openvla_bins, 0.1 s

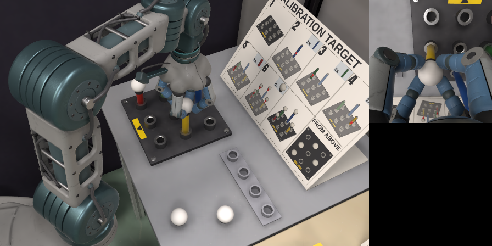R 3 -43 895, 1 60 80, 34 -76 56, 30, tips 0 -24 156, 25 0 156, 0 24 156, -24 0 157. Base. Camera 823, -1 -61 -80

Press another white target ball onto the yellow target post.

128 128 129 128 128 128 24 128 128 128 128 128 128 128 128 128 128 128 129 128 128 128
